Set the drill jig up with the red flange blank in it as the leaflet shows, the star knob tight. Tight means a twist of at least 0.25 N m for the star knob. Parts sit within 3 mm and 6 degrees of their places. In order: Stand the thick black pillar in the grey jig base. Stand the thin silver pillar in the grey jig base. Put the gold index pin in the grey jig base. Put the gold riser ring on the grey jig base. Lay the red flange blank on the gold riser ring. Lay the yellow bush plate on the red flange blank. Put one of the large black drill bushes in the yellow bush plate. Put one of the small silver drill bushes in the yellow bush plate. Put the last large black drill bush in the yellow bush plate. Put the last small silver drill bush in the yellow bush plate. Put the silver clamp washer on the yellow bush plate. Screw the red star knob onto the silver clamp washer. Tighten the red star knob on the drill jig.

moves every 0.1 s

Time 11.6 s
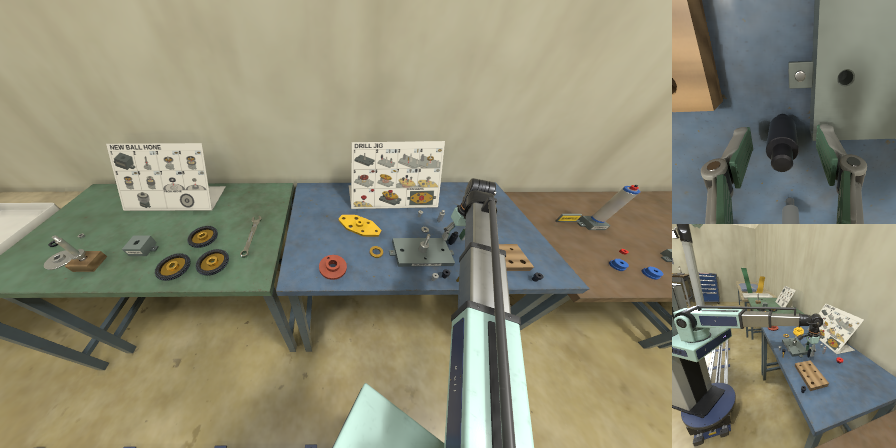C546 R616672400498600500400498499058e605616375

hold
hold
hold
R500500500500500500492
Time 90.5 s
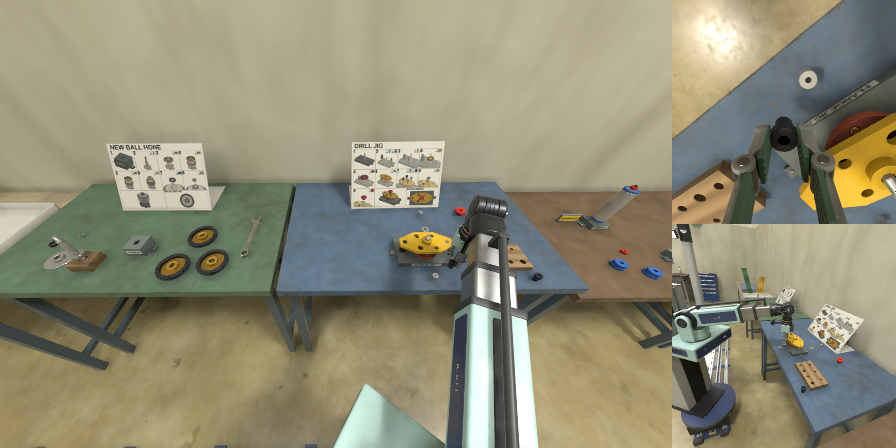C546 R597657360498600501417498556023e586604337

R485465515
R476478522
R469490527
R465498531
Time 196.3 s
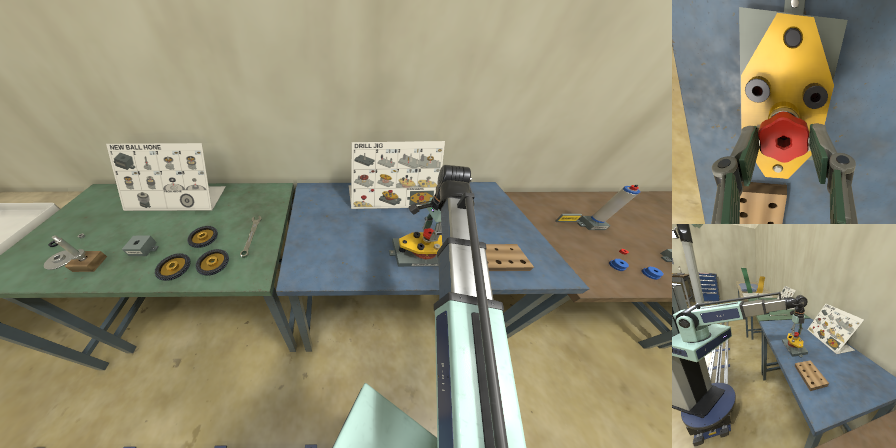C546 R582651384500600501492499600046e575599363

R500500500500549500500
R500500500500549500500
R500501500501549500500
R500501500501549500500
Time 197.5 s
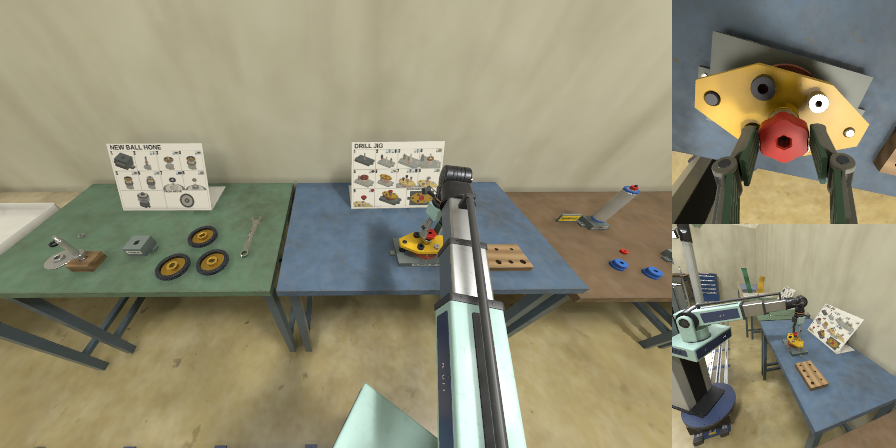C546 R579652384501600500595499531046e576599362

hold
R500500500500500500524
hold
hold
hold
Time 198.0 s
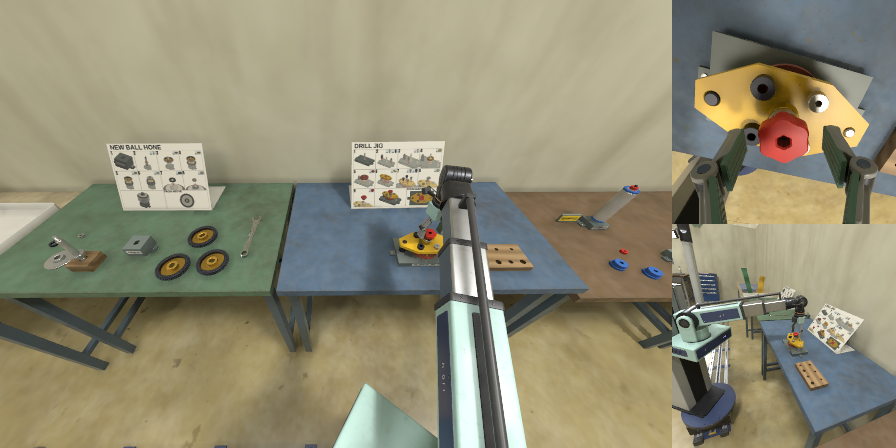C546 R579652384501600500595499531070e576599362

hold
hold
hold
R500500500500488500500
R500500500500466500500
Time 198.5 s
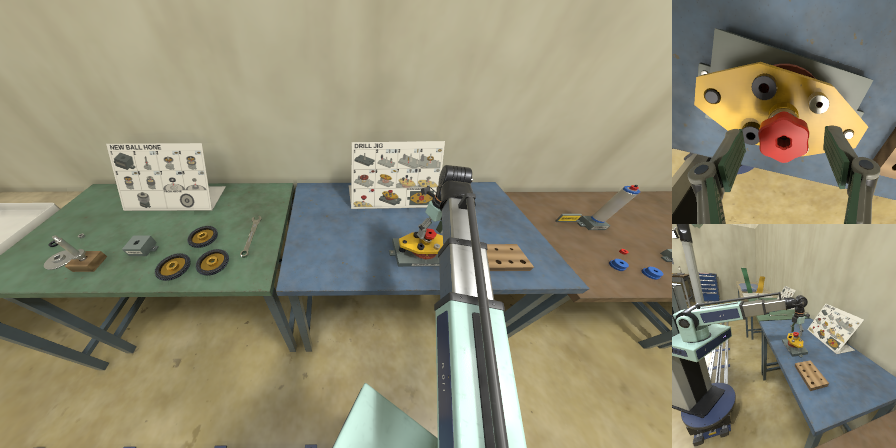C546 R579652384501600500592499538070e576599363

R500500500500447500500
R499500500500437500500
R499500500500434500500
R500500500500433500500
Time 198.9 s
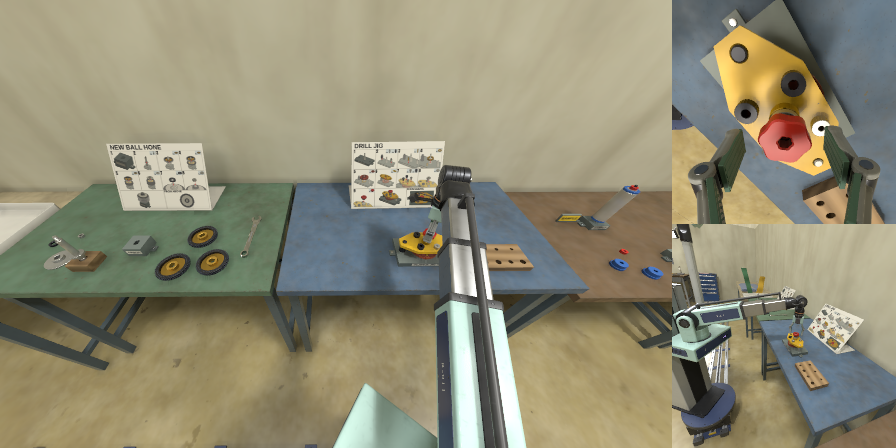C546 R581652384500600501542499591070e575599363

R500500501500433499500
R500500501500433499500
R500500500500433500500
R500500500500433500500
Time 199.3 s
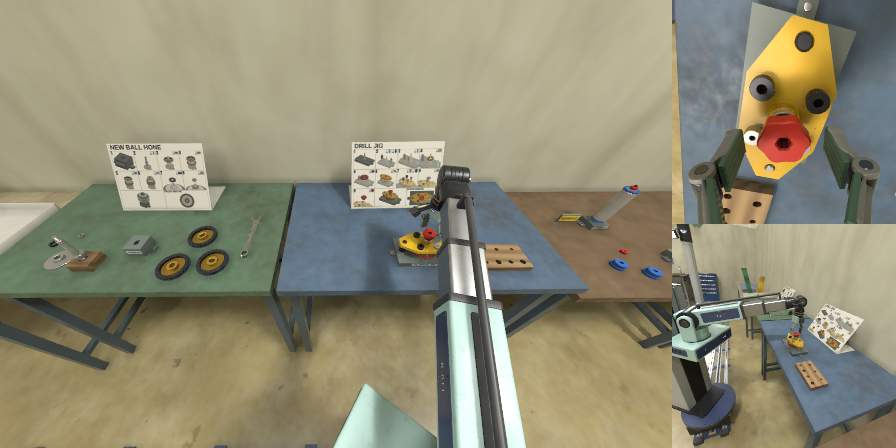C546 R583652385500600501462499593070e575599363

R501500500500433500500
R500500500500433499500
R500500500500433499500
R500500501500433500500
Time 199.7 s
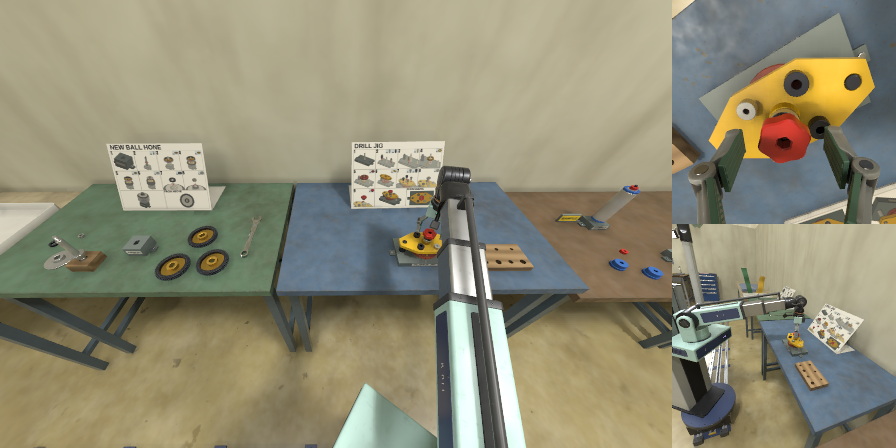C546 R583652386500600501411499545070e574599362

R500500501500433500500
R501500500500438500500
R500500500500458499500
hold
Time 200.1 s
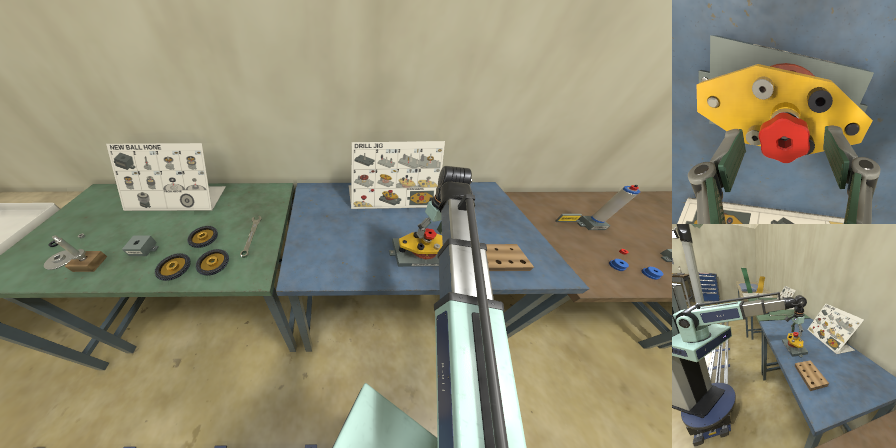C546 R582651388500600501404500472070e575599362

R500500500500494500500
hold
hold
hold
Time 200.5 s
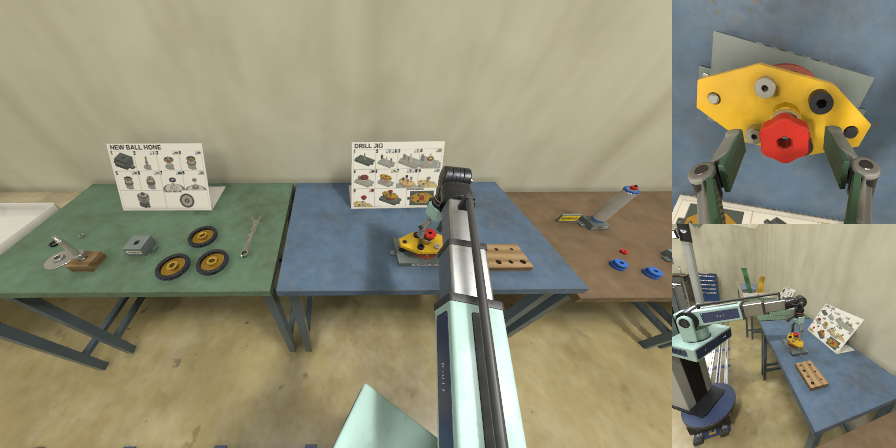C546 R582651388499600501405500469070e575599362

R499500500500500500460
R499500500500500500460
R500500500500500500460
R500500500500500500460
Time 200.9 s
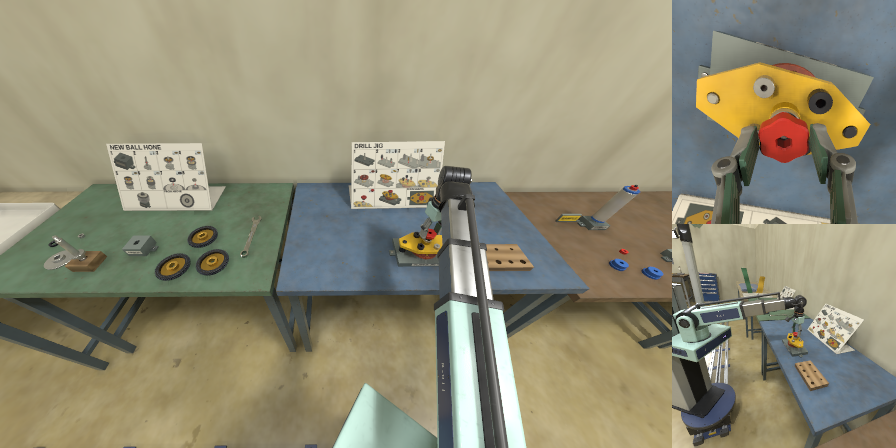C546 R582651388499600501405500469046e575599361

R500500500500500500490
R500500500500500500490
R500500500500500500490
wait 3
R500500500500504500500
R500500500500518500500
R500500500500534500500
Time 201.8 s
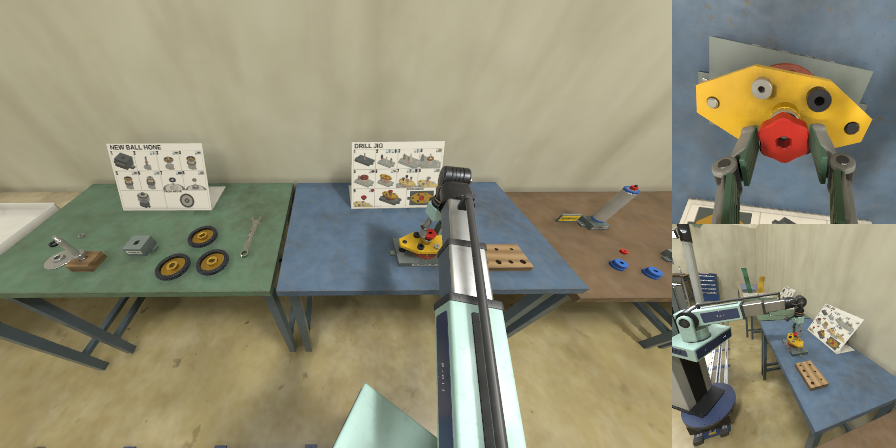C546 R582651388499600501402500481046e575599362

R500500500500544500500
R500500500500548500500
R500500500500549500500
R500500500500549500500
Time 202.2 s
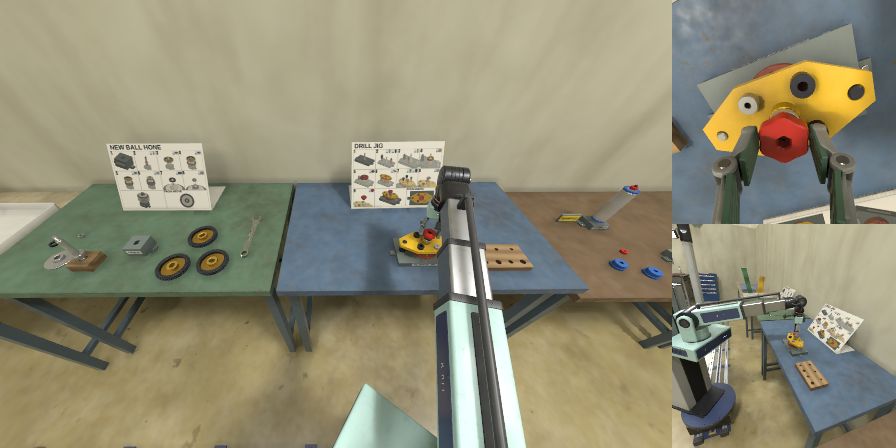C546 R583651387500600501407500538046e574599362

R500500500500549500500
R500500500500549500500
R500501500500549500500
R500501500500550501500
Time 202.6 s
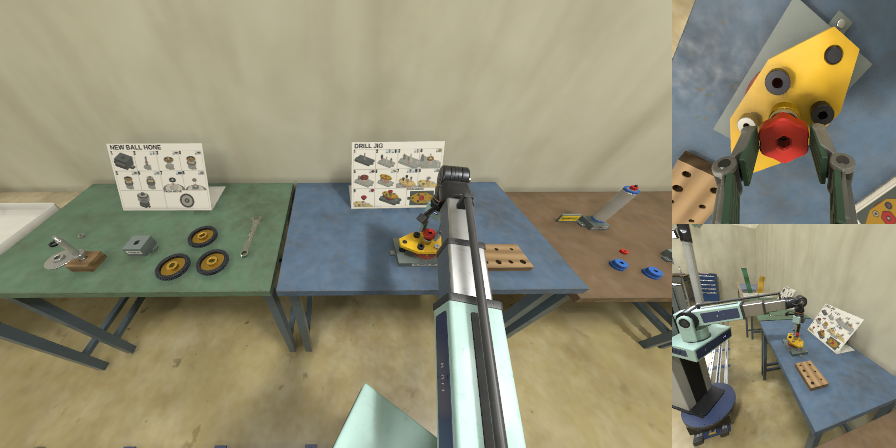C546 R583652385501600501444500583046e574599363

R500501500500550501500
R500500500500492500500
hold
hold
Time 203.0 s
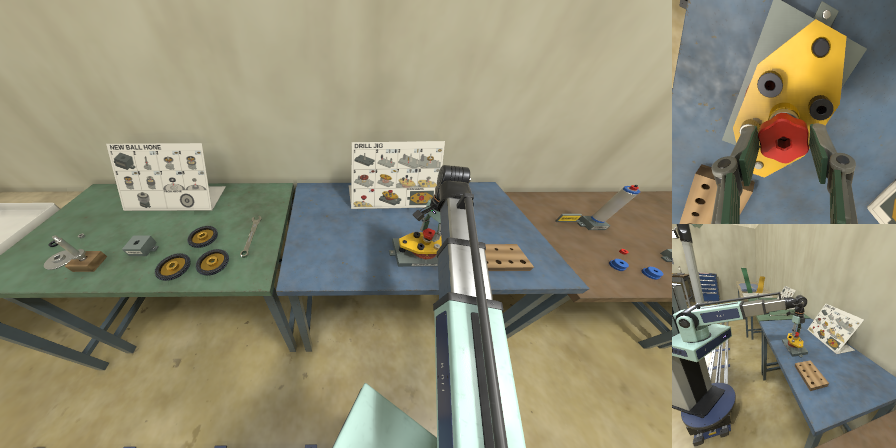C546 R583652385500600501449499586046e575599363

hold
hold
R500500500500501500524
hold
